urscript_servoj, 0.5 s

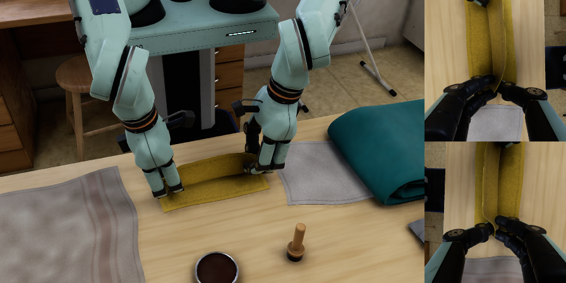R joints -4 55 -8 65 -24 78 -21, 707 -191 34, -11 19 -97, 99 1 -11, 0, tips 0 -9 175, 15 8 176, -15 8 176. L joints 2 70 41 59 -72 89 13, 702 -11 33, -10 -19 -98, -99 -1 11, 0, tips 0 9 175, 15 -8 176, -15 -7 175. Torso joints 497. Camera 1260 -251 630, -72 19 -67, 27 96 0
servoj([-0.0723, 0.9639, -0.1465, 1.1356, -0.4235, 1.3639, -0.3645]) # right
rq_move(255) # right
set_thumb([0.000, -0.009, 0.175]) # right
set_index([0.015, 0.008, 0.176]) # right
set_middle([-0.015, 0.008, 0.176]) # right
servoj([0.0309, 1.2179, 0.7101, 1.0247, -1.2640, 1.5522, 0.2345]) # left
rq_move(255) # left
set_thumb([0.000, 0.009, 0.175]) # left
set_index([0.015, -0.008, 0.176]) # left
set_middle([-0.015, -0.007, 0.175]) # left
set_torso([0.497])

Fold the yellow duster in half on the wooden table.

servoj([-0.0571, 1.1215, -0.1781, 0.8265, -0.5363, 1.7465, -0.5159]) # right
set_thumb([0.000, -0.007, 0.175]) # right
set_index([0.015, 0.006, 0.175]) # right
set_middle([-0.015, 0.007, 0.176]) # right
servoj([-0.0788, 1.3516, 0.6153, 0.6399, -1.2578, 1.8948, -0.0786]) # left
set_thumb([0.000, 0.007, 0.174]) # left
set_index([0.015, -0.006, 0.175]) # left
set_middle([-0.015, -0.006, 0.175]) # left
